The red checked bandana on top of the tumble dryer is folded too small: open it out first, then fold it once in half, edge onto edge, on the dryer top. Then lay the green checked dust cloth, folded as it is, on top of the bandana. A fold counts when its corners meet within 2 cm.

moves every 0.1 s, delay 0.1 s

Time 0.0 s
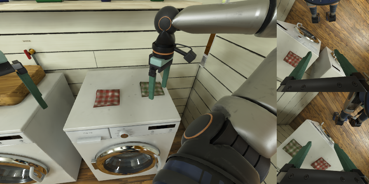C539 R523579341500600499437499422080e588514312 L439559294500600500437500423080e422512226

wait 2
R499500503500501501500
R499501507499502503500e503508504
R498503511498503505500e506514507
R497504516498504507500e507518509
R496506520498504508500e506522512
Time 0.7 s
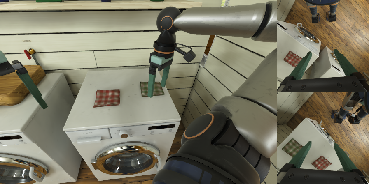C539 R522580344495600497435494425080e589517314 L439559294500600500437500423080e422512226

R494508523497505509500e506527514
R493512526496506509500e504532517
R491516527495506510500e501535519
R489521528494505509500e497537521
R485526528494505508500e491538523
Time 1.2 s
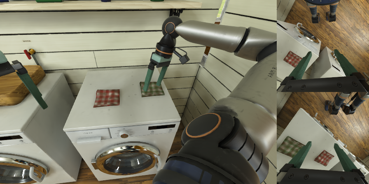C539 R518586357477597491430477433080e591533322 L439559294500600501437500423080e422512226

R480530527494504507500e485540525
R476532525494503505500e479538526
R472534522494501503500
R467536518495500501500
R462536515496499499500e461528524
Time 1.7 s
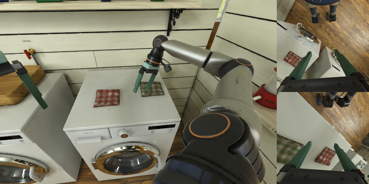C539 R505604371467592480430462440080e582554335 L439559294500600501437500423080e422512226

R460533513498497497500e457520521
R459526511501496496500e453511520
R460523508502495494500e452507516
R461517508504495493500e453502512
R463513508506494492500e452498509
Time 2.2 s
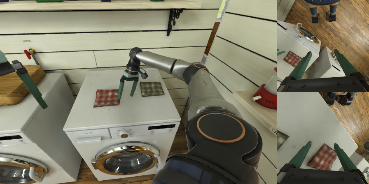C539 R483619376477594476431467435080e557564346 L439559294500600500437500423080e422512226

R466507509507494492500e454496505
R469501509508495492500e458492502
R474497509509496493500e463489501
R478494509509496494500e471488498
R481492509509497495500e473490498
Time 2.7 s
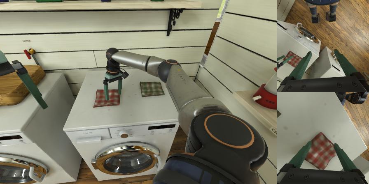C539 R467621381493599488435486425080e533561349 L439559294500600500437500423080e422512226

R485491508508498495500e478490497
R489492506506498496500e483491497
R493494505505499498500
R496497503
hold
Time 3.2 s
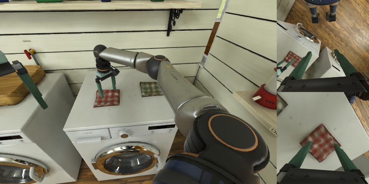C539 R460617385500600500437500422080e522556348 L439559294500600500437500423080e422512226

hold
R499501500500500500470
R496510498
R492521496500499499500
R490526496
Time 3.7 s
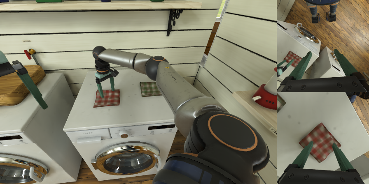C539 R458621384500600500437500422059e520558347 L439559294500600500437500423080e421512226

R490525497
R494520498
R498514499
R499509500
R500506500
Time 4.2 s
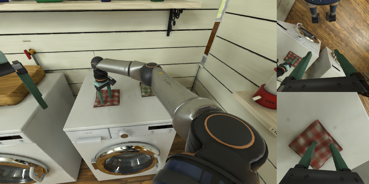C539 R456631383500600500438500422050e516562346 L439559294500600500437500423080e422512226

hold
hold
hold
R498502487 L493498488
R495502473 L487496475
R493501465e511498503 L484495469
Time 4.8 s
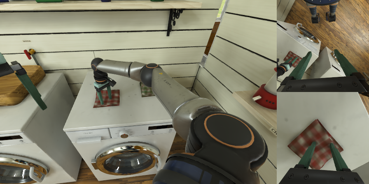C539 R455632381500600500438500422050e517563346 L437559292500600500437500423080e420511224

R493502466e508497502 L485495470
R493502467e505499501 L485495471
R494502470e503501500 L485495471
R495502475 L485495471
R494500481499500500520 L485495470
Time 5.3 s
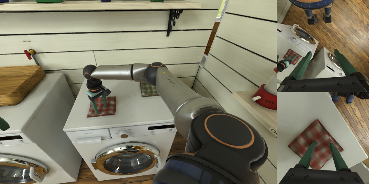C539 R452632364500600501438501422050e521563347 L429556276500600501437501423080e411510208

R488487487 L484495470
R480474490 L484495471e494502471
R474475492 L484495470
R473487492e472493491 L485495471
R481495495e482495493 L485495471
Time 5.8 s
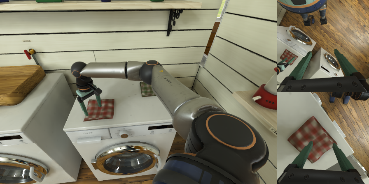C539 R444624357500600500438500422070e515560346 L421553260500600501437501423080e406511192

Re493496498 L486496473
L492497483
hold
hold
hold
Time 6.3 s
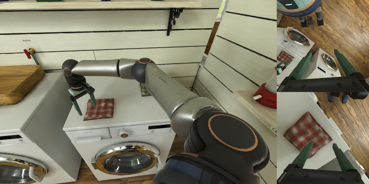C539 R439621356500600500438500422070e510557344 L415550249500600501437501423080e405513181

R500512499 L500500500
R499523498
R500523498
R500516500
R500509501
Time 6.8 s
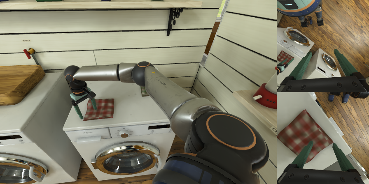C539 R439629355500600500438500422070e509560343 L415550249500600500437500423080e405513182

R500506500
R500504500
hold
hold
hold
R500503500500500500490
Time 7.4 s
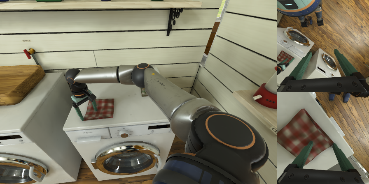C539 R439631355500600501437501422070e509562343 L415550249500600501437500423080e405513182

R502503502500500500490
R503503504499500500490
R504502504499500501490
R505503505499500500490
R504503505499500500490
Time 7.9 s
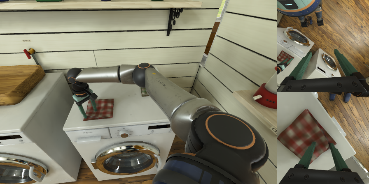C539 R440631357500600501437501422048e510561344 L415550249500600501437500423080e405513182

R504503505499500500490
R504503504499500500490
R505503505500500500490
R504503505500500500490
R505503506500500500490
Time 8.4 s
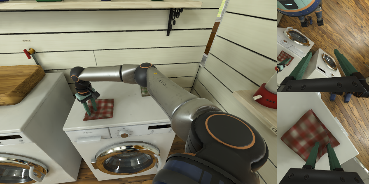C539 R442631360501600501437501422023e511562344 L415550249500600501437500423080e405513182

R505503505499500500490
R505503505500500500491
R503502502500500500494
R501500501
R500493500
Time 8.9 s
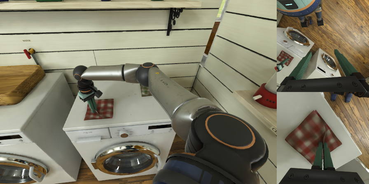C539 R444630362500600501437501422003e513562345 L415550249500600501437500423080e405513182

R500485500
R500480500
R500481500
R500488500
hold
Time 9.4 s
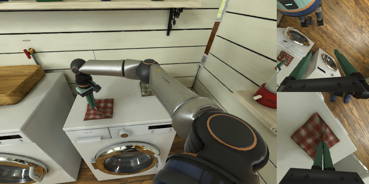C539 R444622362500600501437501422003e513559345 L415550249500600501437500423080e405513182

hold
hold
R505495506500494500500
R510490513500488500500
R512488519500484500500
R510489522500481500500
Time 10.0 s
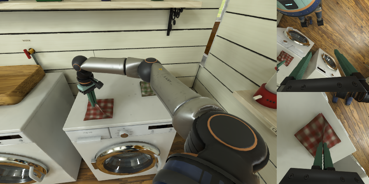C539 R447619365501600500447501415003e516557346 L415550249500600500437500423080e405513182

R508491525500478500500e500492500
R506492527501475500500
R503494529503473501500
R502497531505471502500
R499499533509470504500
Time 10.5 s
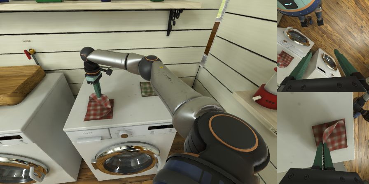C539 R450616378500600501484501401003e515555346 L415551249500600501437500423080e405514182

R497501532512469505500
R495503532514470505500
R492505532516471504500
R490508529516473503500
R488510526516475502500
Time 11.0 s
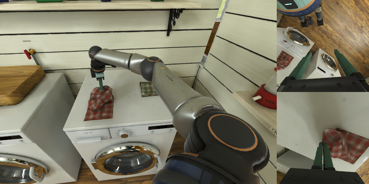C539 R448617396486597519538523410003e517557346 L415551249500600501437500423080e405514182

R487511524517478502500e502505501
R486513521516481501500
R485513517514485501500
R485514513512488502500
R490510508507493501500
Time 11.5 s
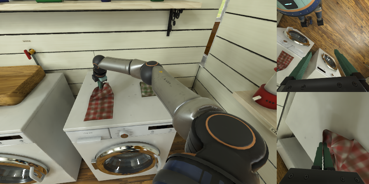C539 R440624408473589538567545441003e516561346 L415551249500600501437500423080e405514182

R495506504503498501540
R497501502501500501540
R498498501500500500540
R498495501500500500540
R499495501500500500540
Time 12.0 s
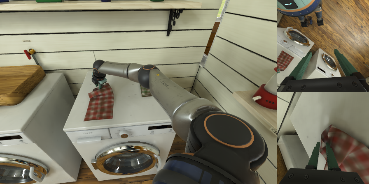C539 R437626410469586541570550449024e514564345 L415551249500600500437500423080e405514181

R500496501500500500537
R500497501
hold
hold
hold
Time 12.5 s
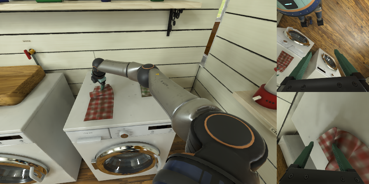C539 R437624411469586541570550449069e513563345 L415551249500600501437500423080e405514182

hold
hold
R500485491496511501500
R500471480491521501500
R500470469490525501500
